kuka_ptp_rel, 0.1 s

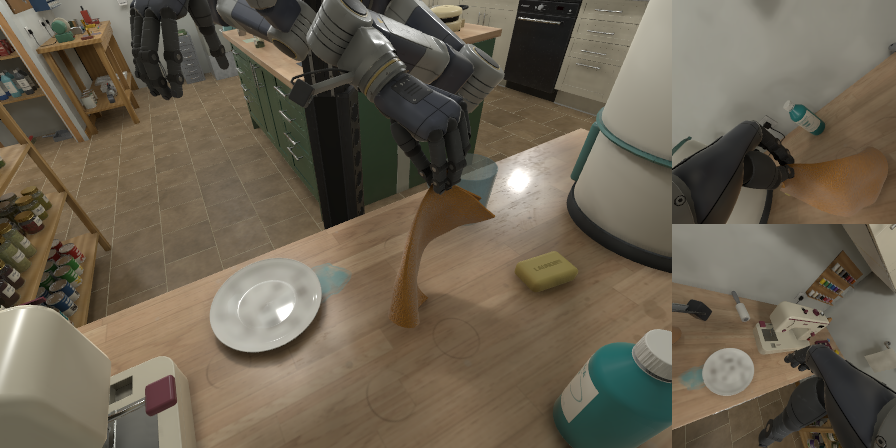R joints -65 82 41 78 -66 -98 0, 518 62 366, 0 0 -100, 100 0 0, 96, tips 15 -12 123, 21 106 124, 4 106 125, -13 107 122, -28 104 102. L joints 49 64 -65 95 5 -112 62, 531 405 233, -1 32 -95, -56 -78 -26, 1, tips 14 -38 126, 22 -52 126, 9 -54 128, -11 -42 119, -28 -49 109. Torso joints 700. Camera 917 421 487, -70 -31 -65, -33 94 -10

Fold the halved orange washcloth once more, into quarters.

R: PTP_REL {A1 0.03, A2 0.08, A3 -0.03, A4 -0.09, A5 -0.03, A6 -0.03, A7 0.02}
L: PTP_REL {A1 0.65, A2 -1.96, A3 -3.25, A4 2.85, A5 -3.25, A6 -0.44, A7 2.63}
L: GRIP(0.0)
